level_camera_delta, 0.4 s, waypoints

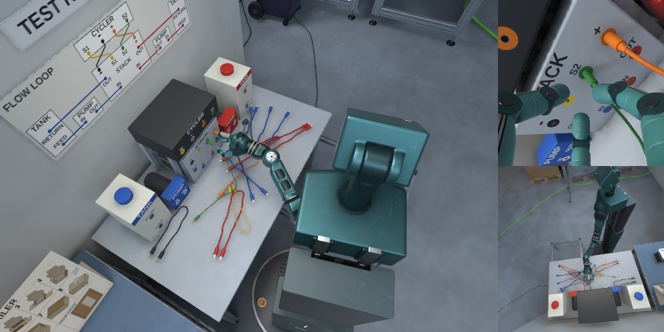R -190 1041 725, -79 45 42, 39 89 -23, 27, tips 0 -22 152, 19 11 152, -19 11 152. Base. Camera 2055, -6 86 50, 100 6 0

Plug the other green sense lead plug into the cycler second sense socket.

R502493479499490493499t500500500i500500500m500500500
